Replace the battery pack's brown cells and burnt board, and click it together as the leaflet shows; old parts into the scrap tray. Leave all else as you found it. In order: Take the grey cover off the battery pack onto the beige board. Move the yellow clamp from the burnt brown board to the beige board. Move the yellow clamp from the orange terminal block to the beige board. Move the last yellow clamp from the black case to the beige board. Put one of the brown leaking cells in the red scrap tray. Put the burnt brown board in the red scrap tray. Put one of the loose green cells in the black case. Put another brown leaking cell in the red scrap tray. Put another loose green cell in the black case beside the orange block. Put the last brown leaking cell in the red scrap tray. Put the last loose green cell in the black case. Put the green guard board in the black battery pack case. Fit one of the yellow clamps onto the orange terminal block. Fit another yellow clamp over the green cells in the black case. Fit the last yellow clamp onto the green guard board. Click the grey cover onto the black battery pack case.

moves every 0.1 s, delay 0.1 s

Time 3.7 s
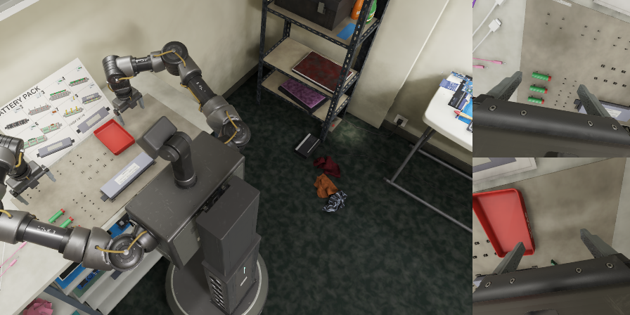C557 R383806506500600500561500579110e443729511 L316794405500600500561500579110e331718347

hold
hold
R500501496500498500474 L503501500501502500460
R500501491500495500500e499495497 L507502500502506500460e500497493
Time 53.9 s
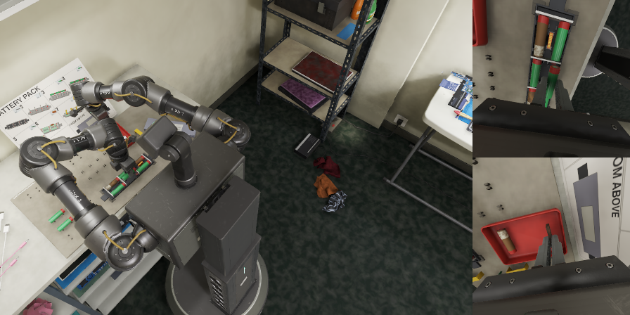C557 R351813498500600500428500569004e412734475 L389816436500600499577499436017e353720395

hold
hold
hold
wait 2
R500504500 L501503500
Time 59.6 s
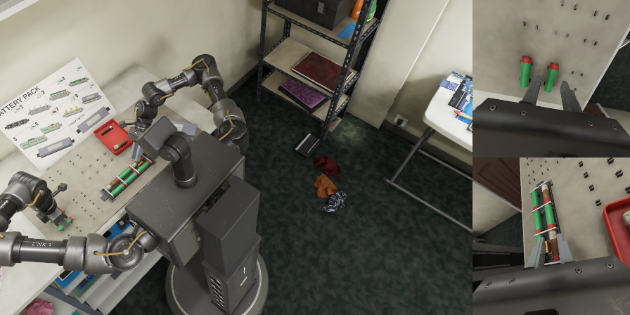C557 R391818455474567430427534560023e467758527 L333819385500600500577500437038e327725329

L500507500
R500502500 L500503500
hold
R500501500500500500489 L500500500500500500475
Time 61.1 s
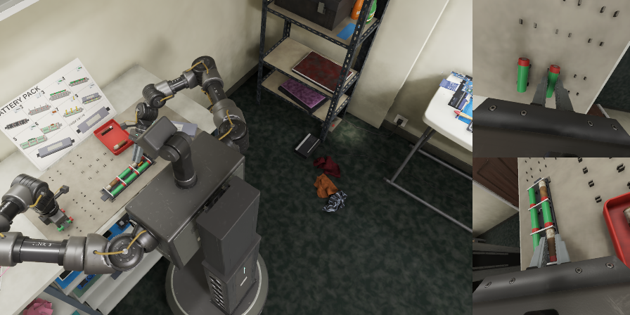C557 R391820455474566430427534559016e467760527 L333821385500600500577500437017e327726330

R500477501 L506467507e507478502
R495471505501500502500 L514472517499500498500e507479517
R489472512502500503500 L524484528497500497500
R476480524504501505500 L531494538496500496500
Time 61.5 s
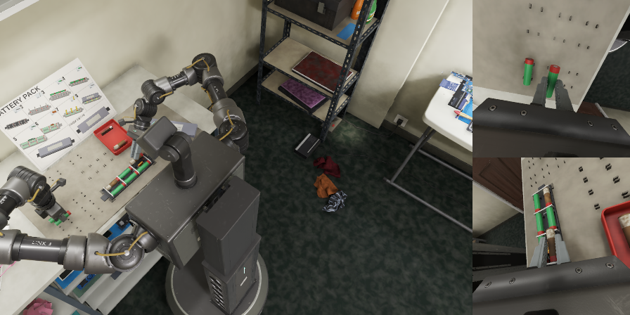C557 R390813455473567430427533560016e468756527 L335811388501600500577499437017e329720331

R466490535506502507500 L534498543496500495500
R460498541507503508500 L536500545496500495500
R458499542508503509500 L537500545497500495500e512498555
R458500542509503510500 L537500544497500495500
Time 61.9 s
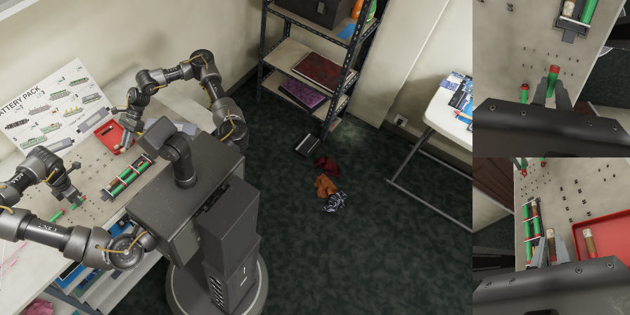C557 R377807469465569437426521564016e463750526 L350809406507599493577490437017e333717357

R459501542509503510500 L536500543497500495500
R461505540508503509500 L536500543497500495500
R464508536506503507500e481499490 L536500544497500495500
R475512526504502505500 L537500544496500495500
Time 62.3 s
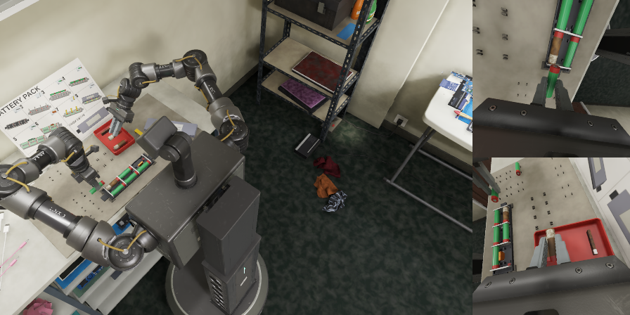C557 R361808485455570445426505567016e456749523 L364809422514598488576482438017e340719377

R485513515 L537500544496500496500
R494510506501501501500 L537500543497500496500
R498504502 L537499544497500496500
L535499543497500495500e540505543
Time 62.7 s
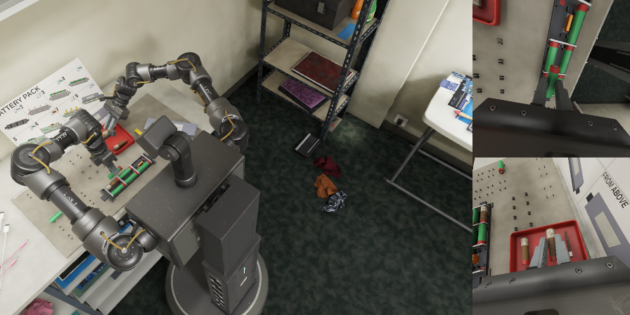C557 R356812491452570448427501569016e453751521 L379810440520597483575474439017e353722396

L533501540497500496500
L527505532498500497500
L519510522499500498500
L510515512500500498500
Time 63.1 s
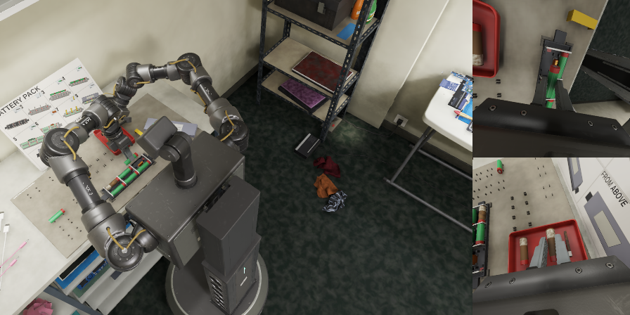C557 R356812491451570448427501569016e453751521 L391811454524595479573468440017e367725409

L503515504500500499500
L500510500
L500504499
hold
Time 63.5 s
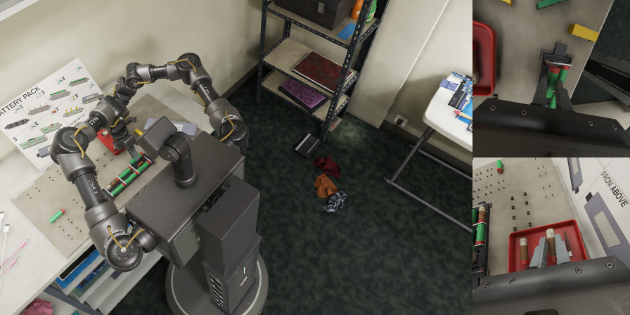C557 R356813491452570448427501569016e453751521 L393816456526594478573466440017e368729411

hold
hold
hold
hold
R500504499 L499504499
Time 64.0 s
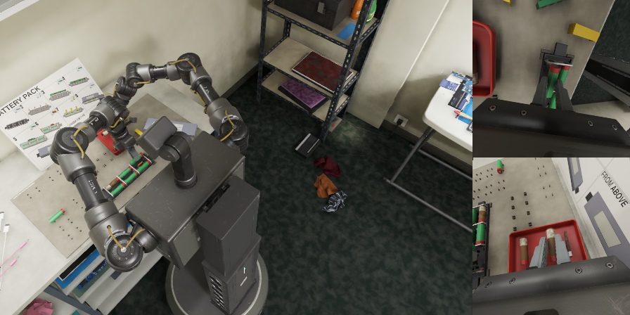C557 R356813491451570448427501569016e453751521 L393816456526594479573467440017e368729410

R499508499 L499508499
R499514498501500501500 L499511499
R498516499 L500512500
R499514499 L501512500
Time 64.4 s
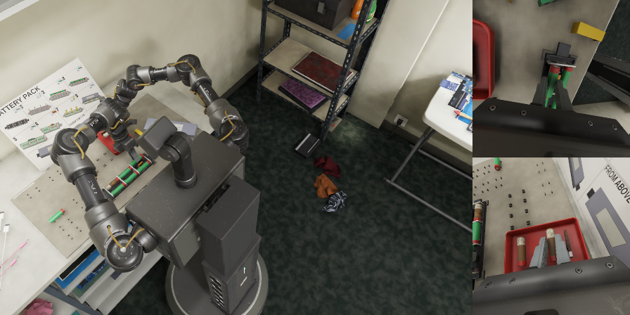C557 R355817491451570449427499569016e453754521 L393819456526594478573466440017e367731411

R500510500 L501510500
hold
L500502499
hold
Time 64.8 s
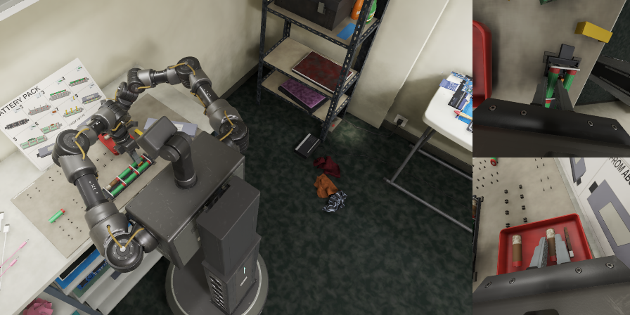C557 R355820491451570449427499569016e452756521 L393822456525594479573467440017e367733411

hold
R500501500500500500515 L500501499500500500515
R500501500500500500507 L500501499500500500506
hold
hold
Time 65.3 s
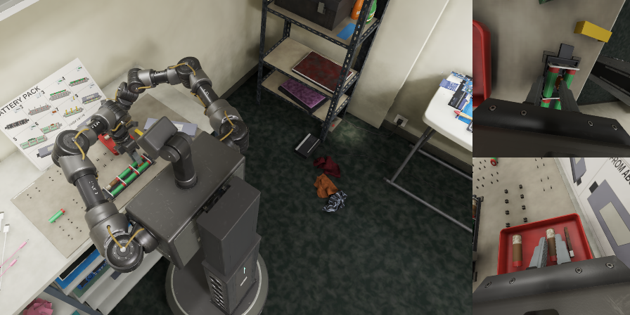C557 R356820491451570449427499569023e452756521 L393822456525594479573467440031e367733411

R499500500
hold
hold
hold
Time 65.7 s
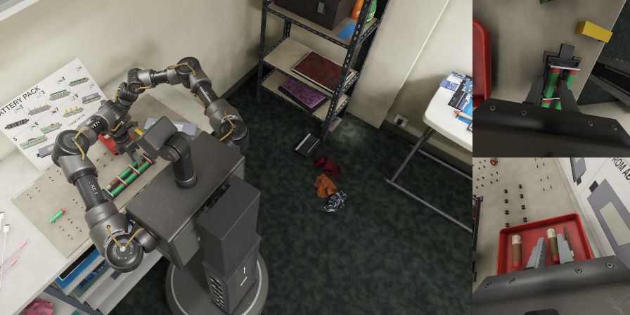C557 R355820491451570449427499569023e452756521 L393822456526594479573467440023e367733411

hold
hold
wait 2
L499494501
L497486502500500500515
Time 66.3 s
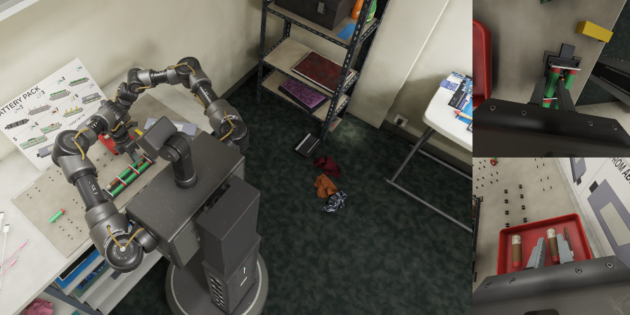C557 R355820491451570449427499569023e452756521 L393821456525594479573467440023e367733411

L494474500
R500498499 L490468494
R500492499 L481473482502500502500
R500486498 L470485472503500503500e470481469
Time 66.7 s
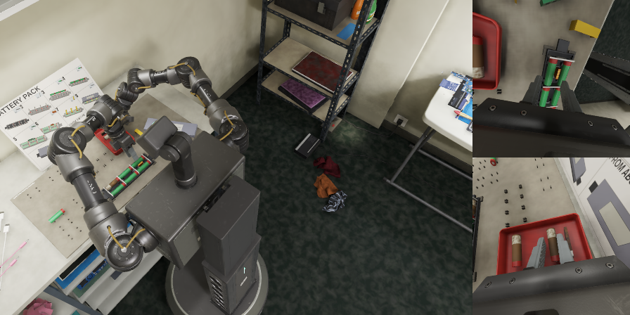C557 R355820491451570449427499569023e452756521 L390812455525595479573467440038e366727409

R501478494502500498500 L461495464503500504500
R503475487504500496500 L458499461503500505500
R507479474507499493500e491472493 L457500460504500505500
R510489462511499491500e485471489 L457499459504500505500
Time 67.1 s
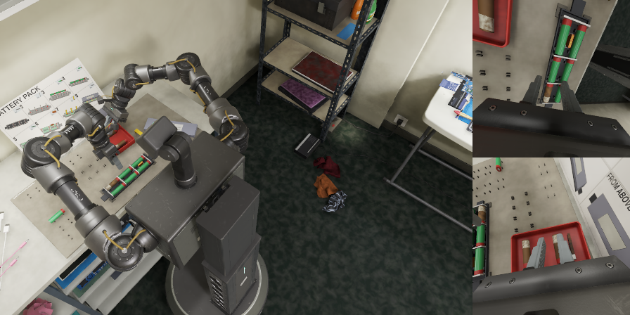C557 R357811486454575452427499569023e452748520 L373810439519597485575476438038e350721391

R512496452513498489500 L457499459504500505500
R513500448515498487500 L456500459504500505500
R513501448515498486500 L457500460504500505500e479493455
R513500448515498487500 L457500460503500505500e482493454
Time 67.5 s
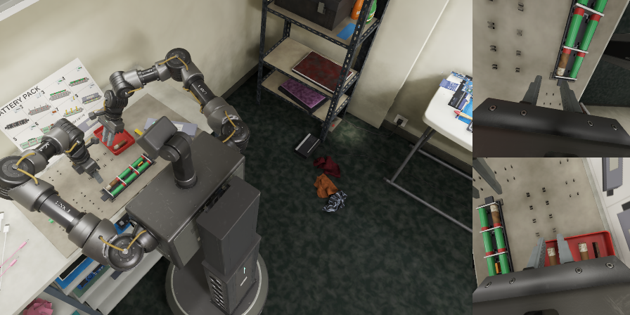C557 R361810466469589467426499567023e440737512 L355810424512599491576485437038e338718373

R513500448515498487500 L457499460503500505500e484494454
R514500447515498487500 L457500460504500505500e485498452
R513500448515499487500 L457500460504500505500e488498452
R513501449515499487500 L458501460504500505500
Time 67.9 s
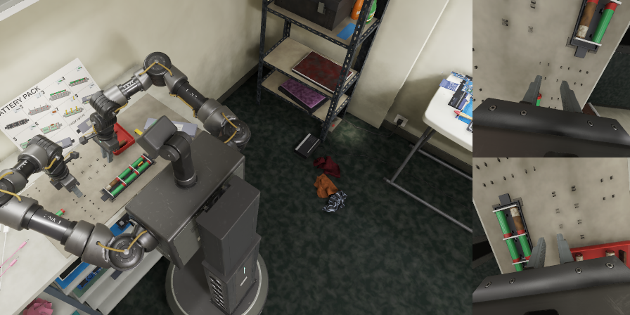C557 R366810446486598485424499565023e424728493 L338810408506600496577493437038e332717354

R512503453513498488500e467484435 L459503462503500505500
R511507460511498490500e476484441 L464506466503500504500
R508511473507499494500e485492459 L474510476
R505511484 L484511486501500502500
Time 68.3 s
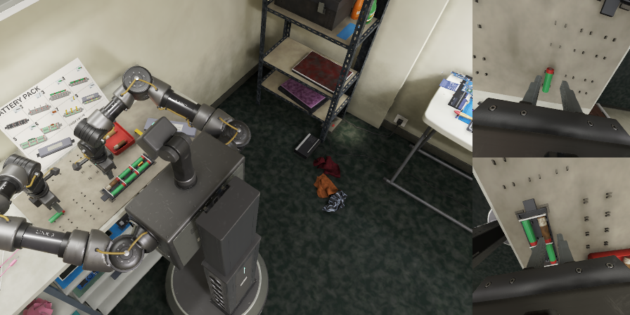C557 R370812430499600500423499563023e413723470 L324812395501600500577499436038e329719339

R503508494 L494509495
hold
L501500501
hold
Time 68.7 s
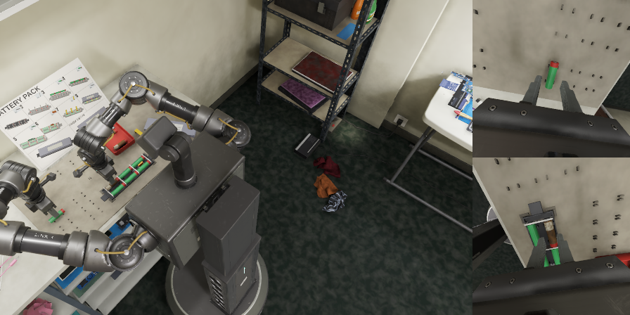C557 R370814428499600500423499563023e412724469 L322814394500600500577500437038e329721337

hold
hold
hold
hold
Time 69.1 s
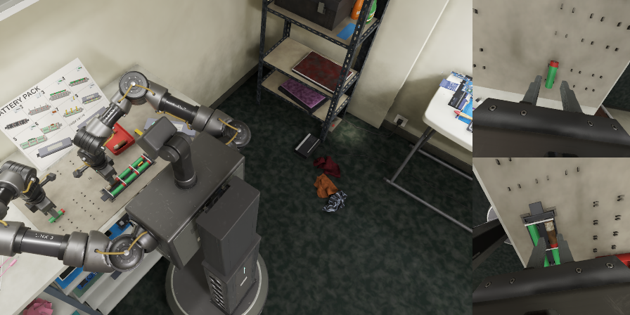C557 R370814428499600500423499563023e412724469 L322814394500600500577500437038e329721337

R500500500
R500502500 L500502500
R500507500500500499500 L500507500
R500512501 L500513500
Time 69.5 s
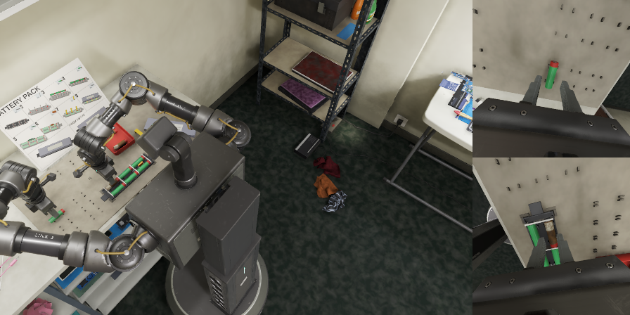C557 R370815428500600500423500563023e412725469 L322815394500600500577500437038e329721337

R500516501 L500517501
R500516501 L500518500
R501514500 L501515500
R501509500 L501510500
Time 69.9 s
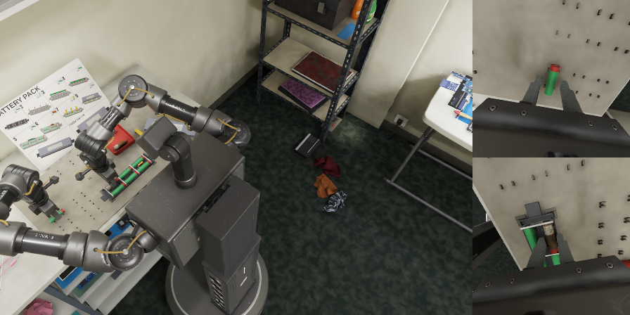C557 R370821428500600500423500563023e411728469 L322821394500600500577500437038e328725338

hold
R500501500
hold
R500500500500500500489 L500500500499500500475
hold
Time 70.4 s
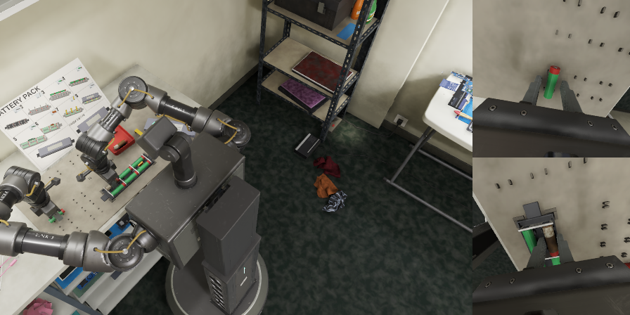C557 R370823428500600500423500563023e411730469 L322823394500600500577500437038e327726339

hold
hold
hold
hold
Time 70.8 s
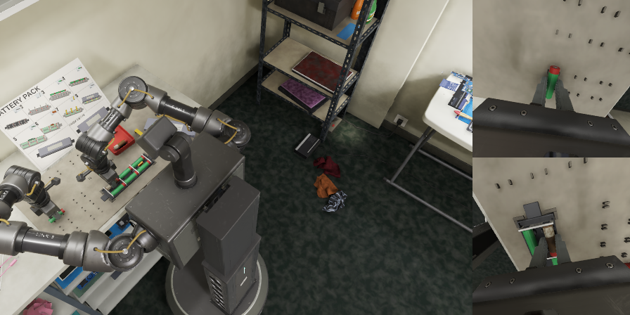C557 R370823428500600500423500563017e411730469 L322823394500600499577500437017e327726339

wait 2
R500493500 L500492500
R500485500 L501484500
R500473504 L503472502e506480497
R500467510 L508466505e508476500
R497472524500501500500 L519471514
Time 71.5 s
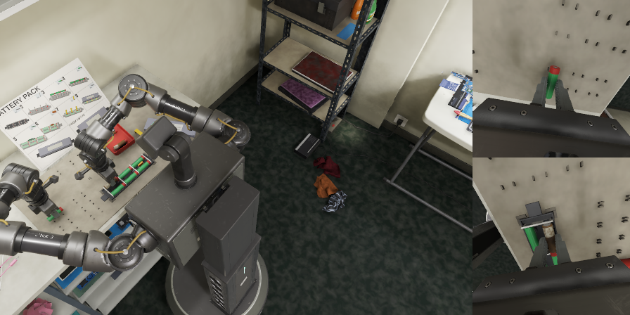C557 R370816429500600500423500563017e413724470 L323816394500600500577500437017e329720339

R496484539500502500500 L530483523
R493494551 L539494530
R492499556500502500500 L543498534
R492500558500502500500e512498523 L547500535e509495539
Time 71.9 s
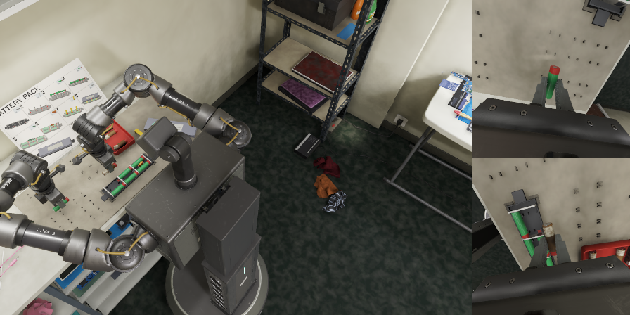C557 R368810445500600500424500565017e418721479 L335810403500600499577500437017e331717349

R493500557501502500500e512498520 L548499534e511495541
R493499557501502500500e510499517 L548499534e513496543
R493500557501503500500 L547500535e515498543
R492504554 L545500534e518499543
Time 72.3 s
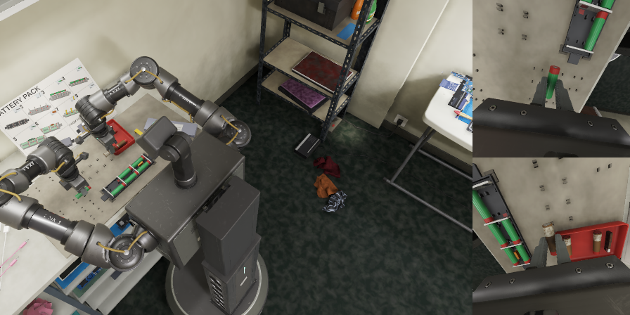C557 R366810467501600500426500567017e422721486 L353809416500600499577500437017e337715366

R493509548500502500500 L543501531e518500540
R495512534 L535506524e515504534
R498512520 L523512516
R499508507 L511516508
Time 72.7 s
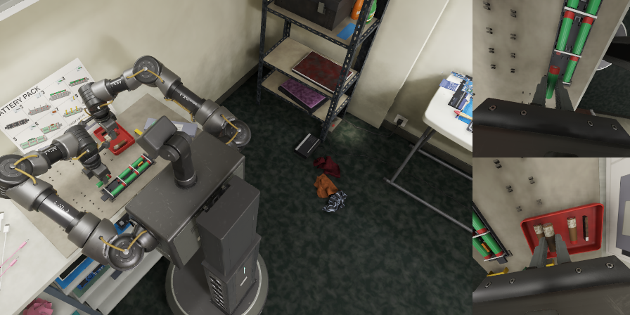C557 R364813484501600500427501569017e423725489 L369811427500600499577500437017e343716379

R499503502 L503516503
L500511500
hold
L501500500
